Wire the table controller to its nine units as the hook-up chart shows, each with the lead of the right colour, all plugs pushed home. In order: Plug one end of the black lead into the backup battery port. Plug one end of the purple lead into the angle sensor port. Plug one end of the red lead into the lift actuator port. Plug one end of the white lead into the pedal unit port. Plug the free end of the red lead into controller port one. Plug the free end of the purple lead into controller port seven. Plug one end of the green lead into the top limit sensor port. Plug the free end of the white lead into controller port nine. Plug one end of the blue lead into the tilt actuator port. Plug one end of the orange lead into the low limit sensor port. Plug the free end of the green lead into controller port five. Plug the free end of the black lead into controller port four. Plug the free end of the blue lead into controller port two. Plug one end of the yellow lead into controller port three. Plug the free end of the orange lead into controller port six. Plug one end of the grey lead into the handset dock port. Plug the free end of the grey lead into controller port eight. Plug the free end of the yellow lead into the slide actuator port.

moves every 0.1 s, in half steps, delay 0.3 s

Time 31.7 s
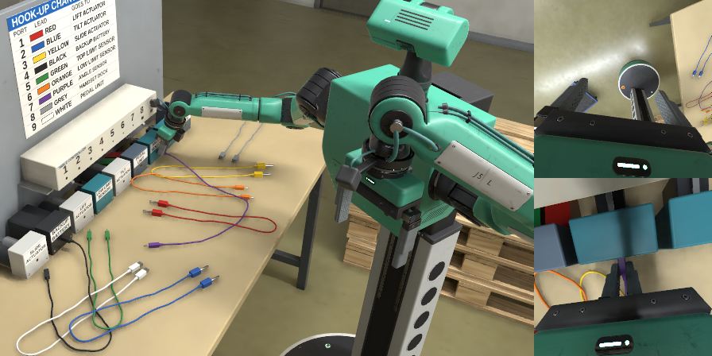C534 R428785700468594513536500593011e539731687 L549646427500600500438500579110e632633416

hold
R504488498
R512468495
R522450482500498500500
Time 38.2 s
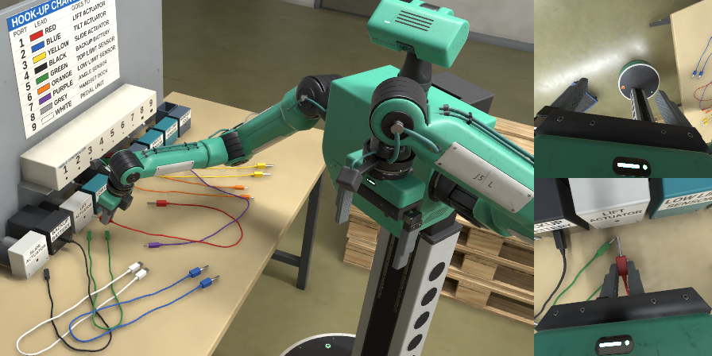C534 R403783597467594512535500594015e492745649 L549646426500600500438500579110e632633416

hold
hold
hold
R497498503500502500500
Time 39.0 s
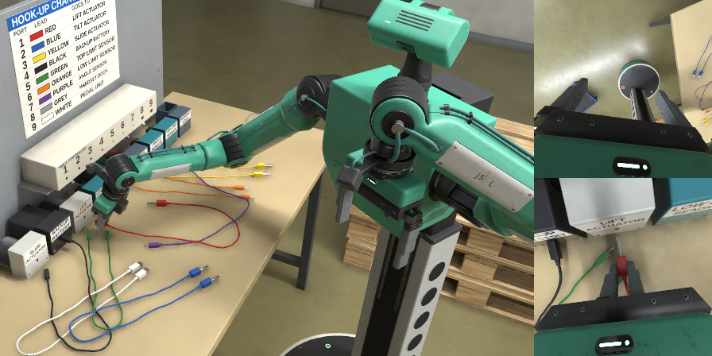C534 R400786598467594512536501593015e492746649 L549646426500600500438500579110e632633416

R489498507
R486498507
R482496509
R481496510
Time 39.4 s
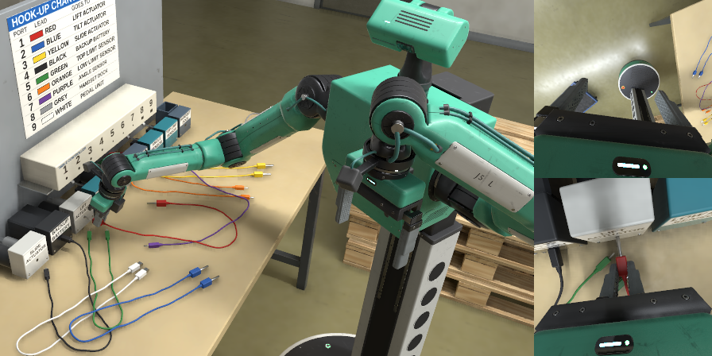C534 R398786600467594512537501593015e491745648 L549646426500600500438500579110e632633416

R481498510
R478498511
R478498511
R478498511
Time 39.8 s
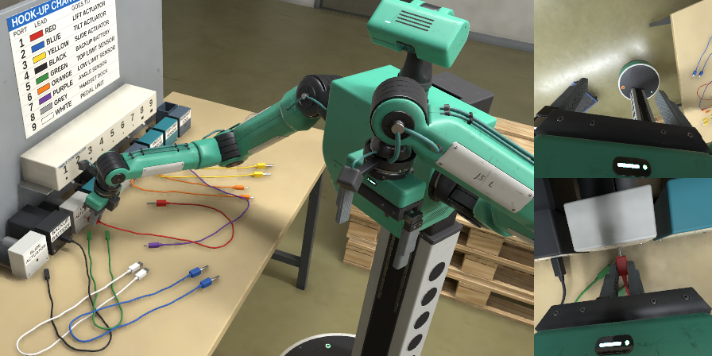C534 R394786601468594512536501593015e489744647 L549646426500600500438500579110e632633416

R484498507
R489498507
R493498505
R499498504
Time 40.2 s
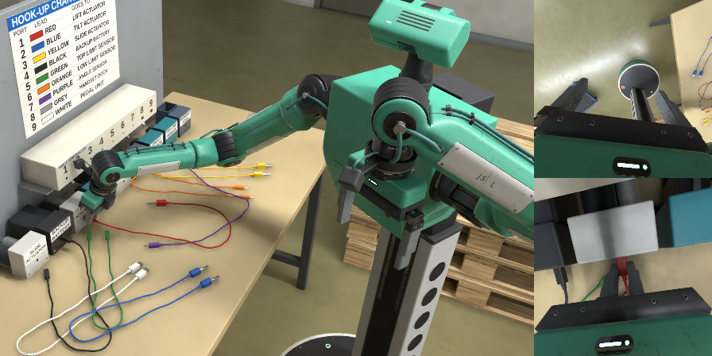C534 R391786602468594512537500593015e487743645 L549646426500600500438500579110e632633416

R504498501
hold
hold
R504496501
hold
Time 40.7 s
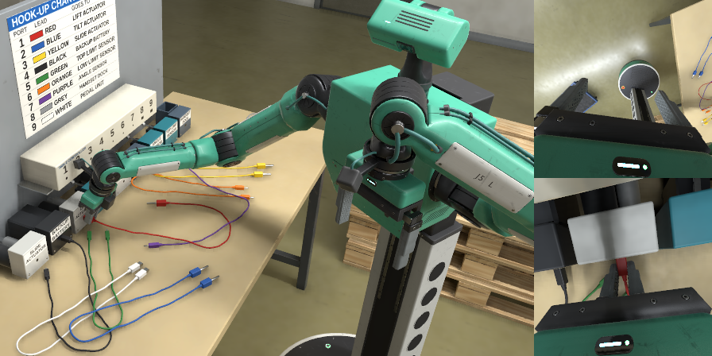C534 R391786602467594512537501593015e488743646 L549646426500600500438500579110e632633416

R504496501500500500514
R504496501500500500513
hold
hold
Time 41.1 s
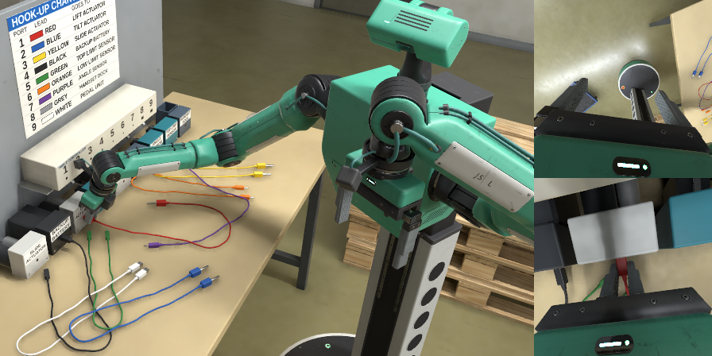C534 R391786602467594512536501593015e488743646 L549646426500600500438500579110e632633416

R503496500
R510478498500494500500
R518458494500486500500e498484522
R522454492500470500500
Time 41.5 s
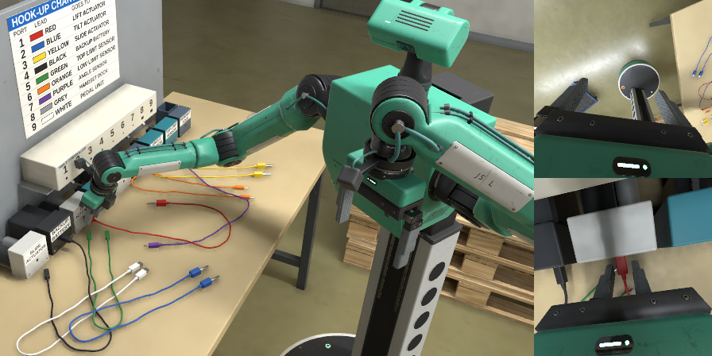C534 R392785602467594512536501593028e488743646 L549646426500600500438500579110e632633416

R520460491500452500500
R520468488500442500500
R519474487500438500504
R520482485500438500500
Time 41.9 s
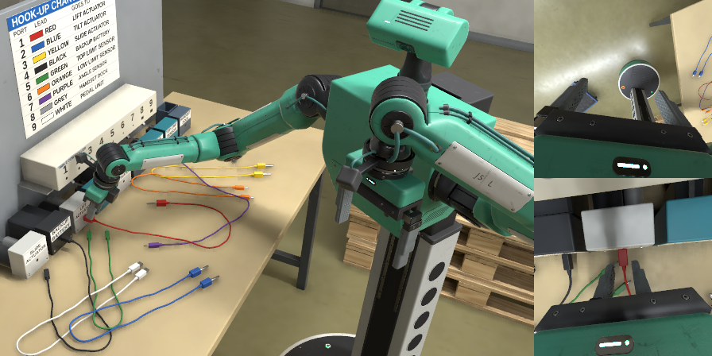C534 R394779601466594508525500597028e488740651 L549646426500600500438500579110e632633416

R520486485500438500500
R521488484500438500500
R522490482501438498500
R524494481501438498500
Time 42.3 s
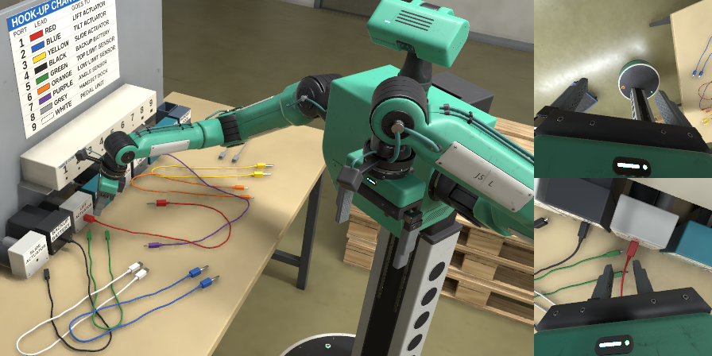C534 R398773598465594493478500598032e489734660 L549646426500600500438500579110e632633416

R522496479498436499500
R522496479500436500500
R522496479500438500500
R522496479500438500500
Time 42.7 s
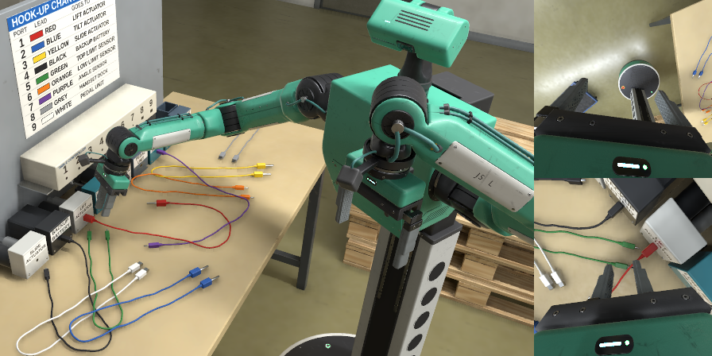C534 R403772594473594478435499576032e489728666 L549646427500600500438500579110e632633416

R522496479500436500500
R521496481500438500500
R522496479500438500500
R522496479500438500500
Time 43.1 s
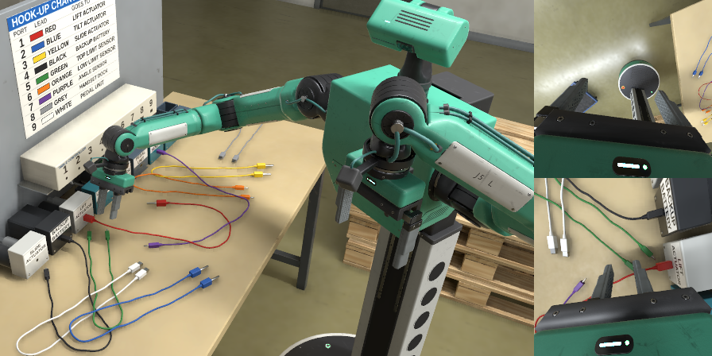C534 R408771588488594468405499531032e485724666 L549646427500600500438500579110e632633416

R522496479500436500500
R522496479502436501500
R522496479502438501500
R521496481500438500500
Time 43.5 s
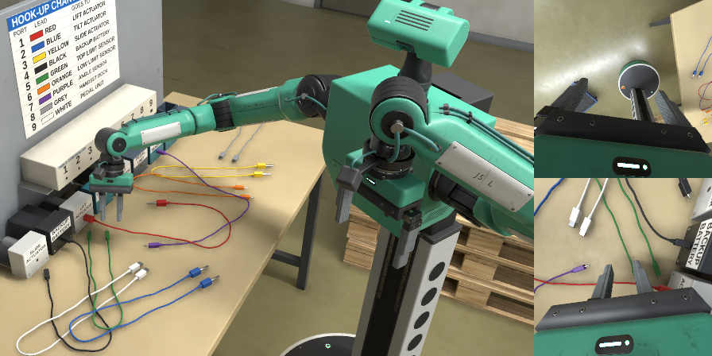C534 R412771584503594466401499489032e482723662 L549646427500600500438500579110e632633416

R522496479500438500500
R522498479500438500500
R522500479500438500500
R522500479502438501500
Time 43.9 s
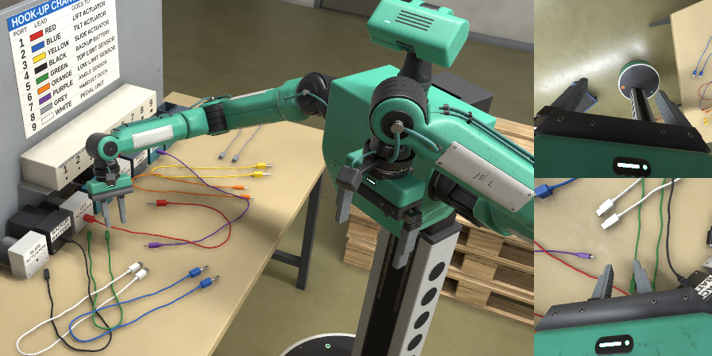C534 R417771579520594473421499439032e476724654 L549646426500600500438500579110e632633416

R521502478502438501500
R519502480500438500500
R519504480500438500500e478492461
R518506481502438501500e475484467
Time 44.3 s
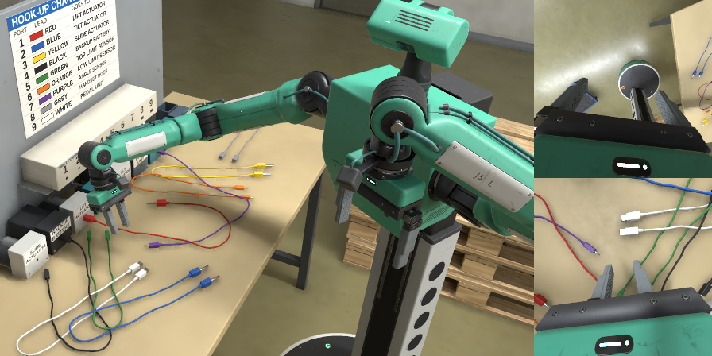C534 R421771575529594484453499412032e472724648 L549646426500600500438500579110e632633416

R519508480502438501500e477486465
R519510480501438498500e477482468
R516510480500438500500e474474468
R514514483500438500500e477478471
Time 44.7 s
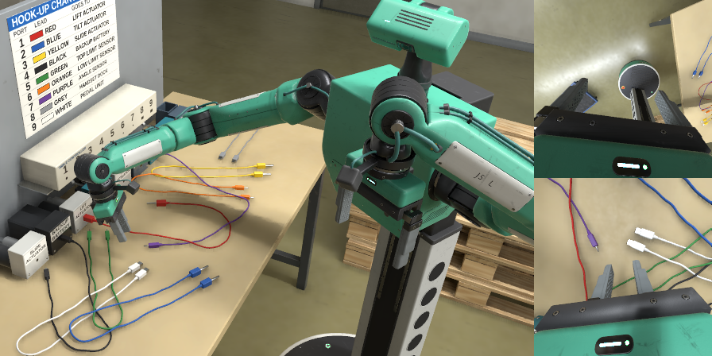C534 R424772570532595500500500400032e468722641 L549646426500600500438500579110e632633416

R514516483500438500500e480480471
R512518482500444500500e483484470
R512518482500452500500e489492473
R511520483500464500500e495504475
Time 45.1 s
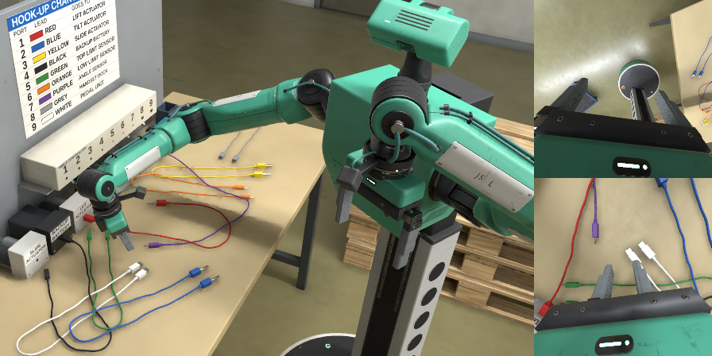C534 R428776565529594516547501412032e463718635 L549646426500600500438500579110e632633416

R507518488500478500500
R505510494500490500500
hold
hold
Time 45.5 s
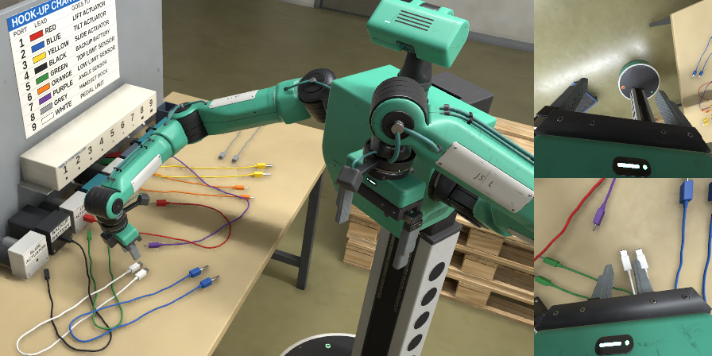C534 R430781560521594526577501436032e460716629 L549646426500600500438500579110e632633416

hold
Re495490496
Re487470497
Re481458495
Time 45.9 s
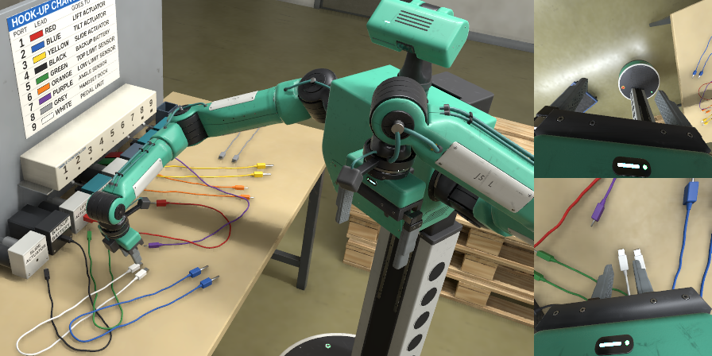C534 R430782560520594527579501438032e460716628 L549646426500600500438500579110e632633416

Re479454494
Re482454493
Re483456489
Re483452486
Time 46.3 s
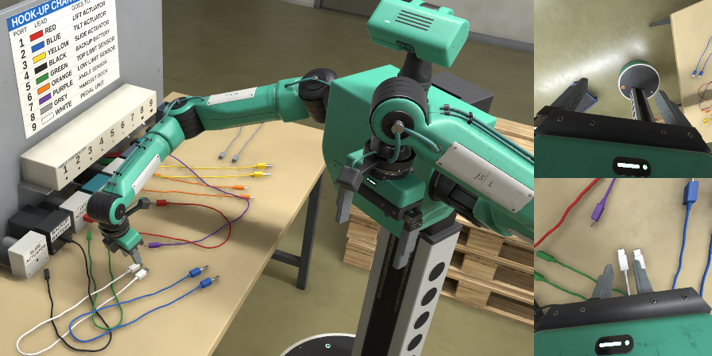C534 R430782560520594527579501438032e458711628 L549646426500600500438500579110e632633416

Re484452485
Re485452483
R502498501e486456479
Re488456477
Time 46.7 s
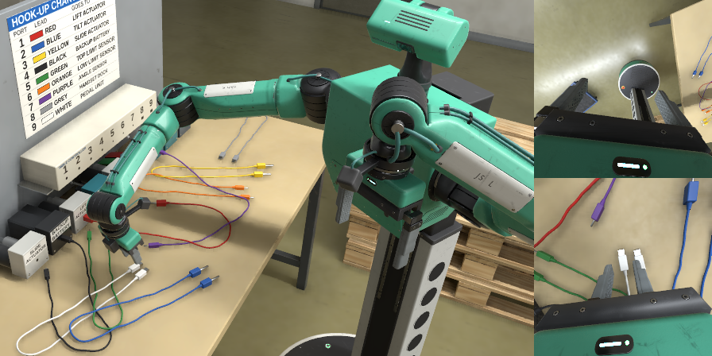C534 R430782560520594527579501438032e453697626 L549646426500600500438500579110e632633416

Re489456476
Re490460474
R502496501
Re498490490
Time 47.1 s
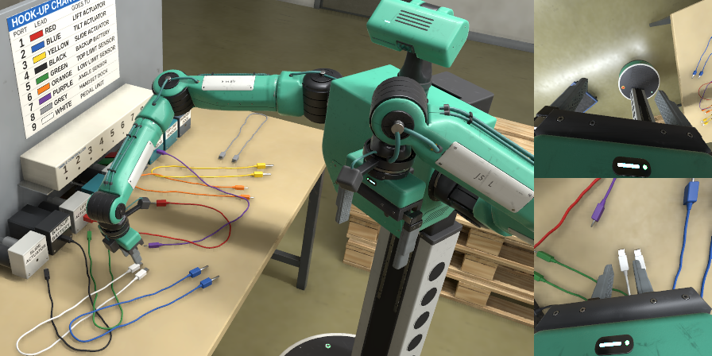C534 R430782560520594527579501438032e451689624 L549646426500600500438500579110e632633416

hold
hold
hold
R502512501492500506490
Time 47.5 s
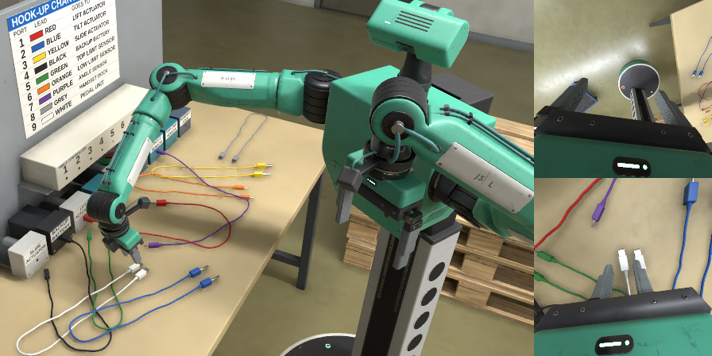C534 R430782560520594527579501438032e450683621 L549646426500600500438500579110e632633416

R503526503483498512500
R503534505480498515500
R503536503481498513500
R502530501488498508500
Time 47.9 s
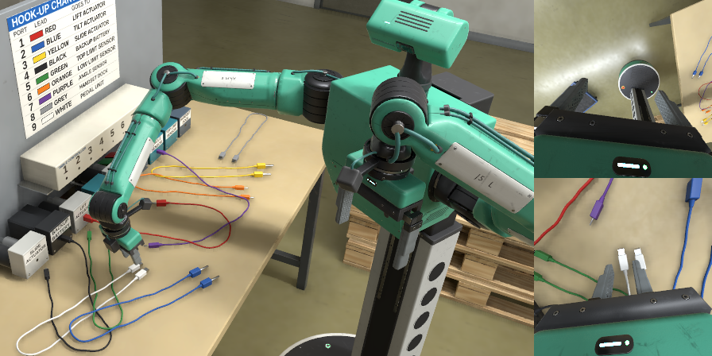C534 R430784560517596523579501439022e450683622 L549646426500600500438500579110e632633416

R502520501
R500508500
hold
hold
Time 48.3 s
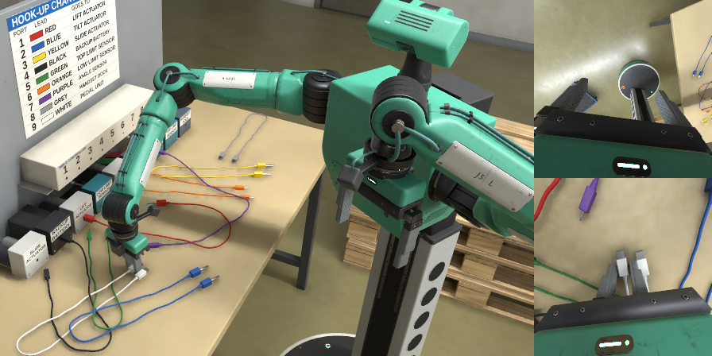C534 R431791560509599513580501440022e451687628 L549646426500600500438500579110e632633416

R503498503500500500478
hold
hold
hold
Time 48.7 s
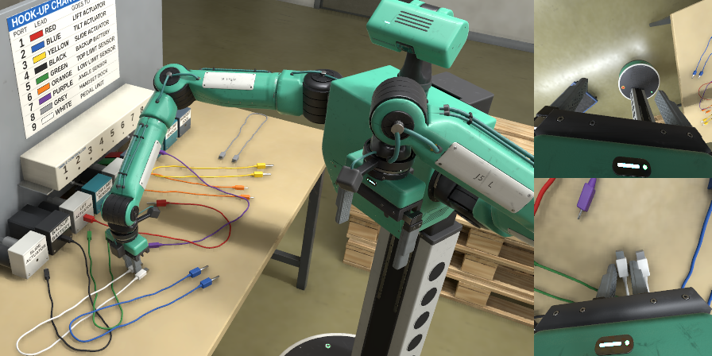C534 R430792560509599513580501440022e451687628 L549646426500600500438500579110e632633416

R502496501
R502478501
R503460500
R503448500e499472507
R502448501
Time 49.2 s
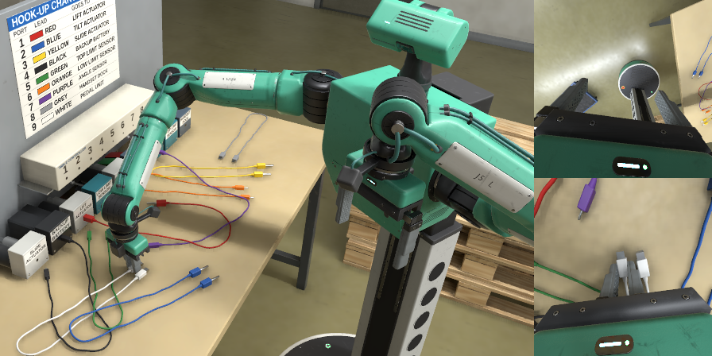C534 R430790560509599513580501440015e452686629 L549646426500600500438500579110e632633416

R502466501
hold
hold
hold
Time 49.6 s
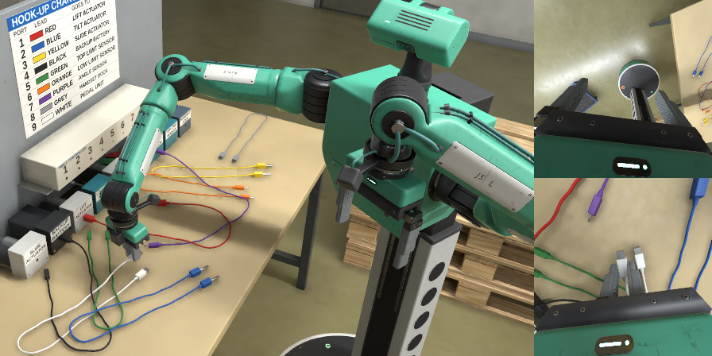C534 R431781560509599512580501440015e452682631 L549646426500600500438500579110e632633416

R509480502500512500500
R517458504500526500500
R525440507500538500500
R528432510500550500500
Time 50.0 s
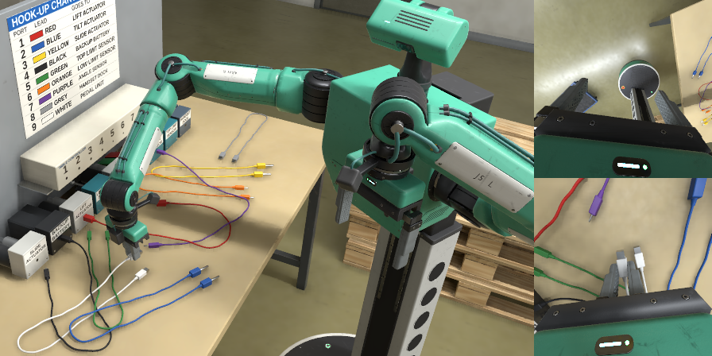C534 R431779560509599512577501437015e452681632 L549646426500600500438500579110e632633416

R530426511498558499500
R534426515500560497500e516474544 Le496502499
R535428521501562498500e521474551
R537430528501562498500e525484554
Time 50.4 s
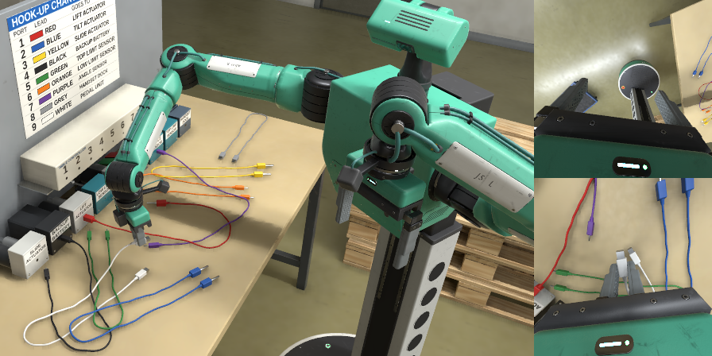C534 R436767562512599508555500416015e454677639 L549646426500600500438500579110e632633416

R539436537500562497500e533488563
R540442546500562497500e540494569
R538450554500562497500e549502576
R539458560500562497500e556506577
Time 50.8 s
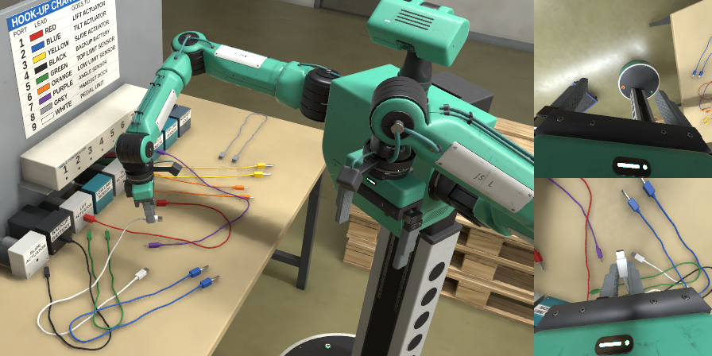C534 R444751567516599501510500400015e459672651 L549646426500600500438500579110e632632416

R539470566500562497500
R537476569500562497500
R534484572501562498500
R532492575500562500500
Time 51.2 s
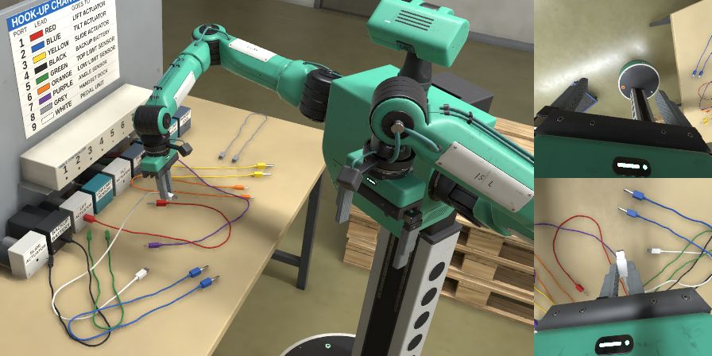C534 R453741581515598491457499410015e475673674 L549646426500600500438500579110e632633416

R531498579498562499500
R528502582498562499500e604530562
R522506580500562500500e603528554
R515510579500562500500e601522544
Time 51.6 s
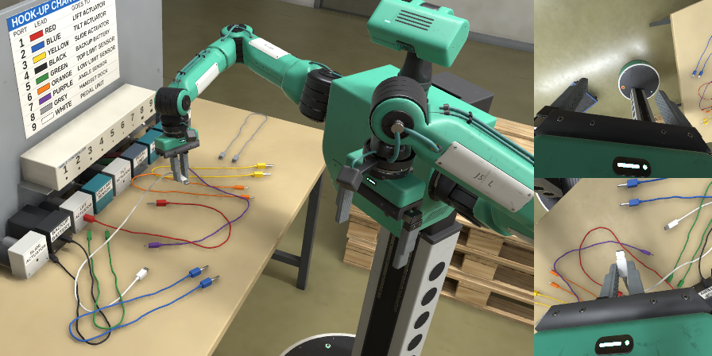C534 R459739596511598485424499436015e490677687 L549646426500600500438500579110e632633416

R509514580500562497500e596518534
R504518578498562499500e591518525
R495524576500562500500e580514519
R489528576500562500500e568512512
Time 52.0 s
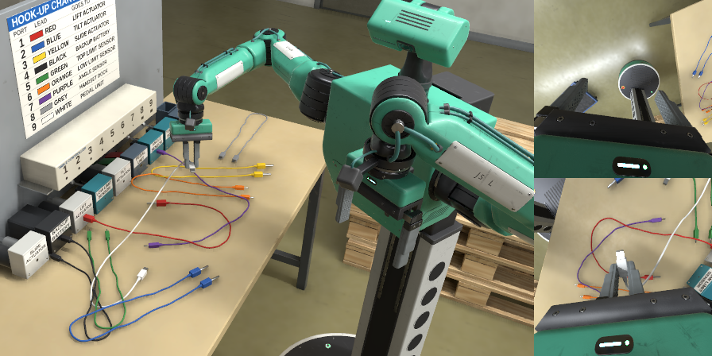C534 R463741616502598480401499485015e520684701 L549646427500600500438500579110e632633416

R482532573500562500500e555510509
R476536568500560500500e539506506
R471540564499562502500e527508502
R466540560499562502500e514512499
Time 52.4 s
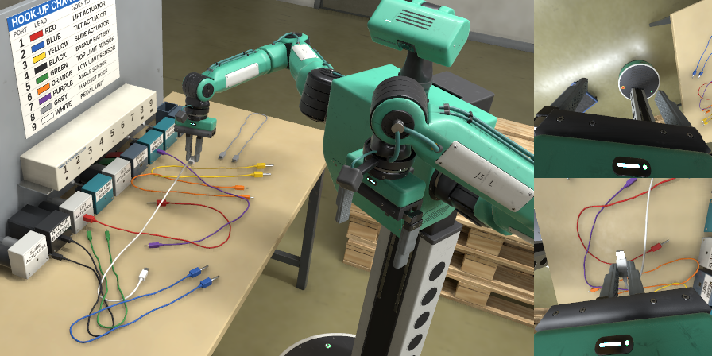C534 R462747631494598480404500527015e533686704 L549646427500600500438500579110e632633416

R463542558500562500500e506514499
R460542555502562501500e494514498
R459544554502562501500e487512497
R459544554500562503500e485516496
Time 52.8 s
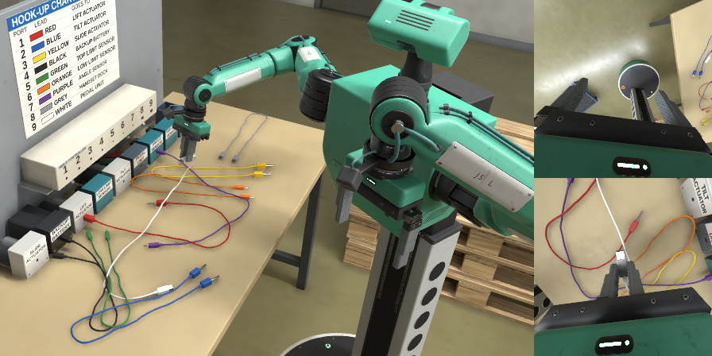C534 R454756645485597483427501568015e540688704 L549646427500600500438500579110e632633416

R459542554500562503500e481518495
R459542554499562502500e477518494
R457544550500562500500e465516492
R455544546502560501500e459516490
